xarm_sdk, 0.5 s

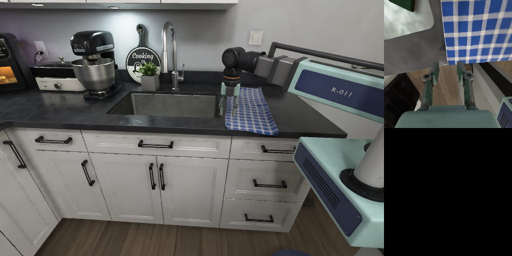R 384 414 985, 2 0 -100, -17 -98 0, 40. Base. Camera -343 532 1314, 87 5 -50, 6 -100 1
arm.set_servo_cartesian([384.1, 413.7, 984.7, -180.0, -1.2, -9.9])
arm.set_gripper_position(358)
base.move(0.0, 0.0, 0.0)

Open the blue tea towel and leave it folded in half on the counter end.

arm.set_servo_cartesian([395.4, 391.7, 947.3, -180.0, -1.2, -9.9])
arm.set_gripper_position(128)
base.move(0.0, -0.2, 0.0)
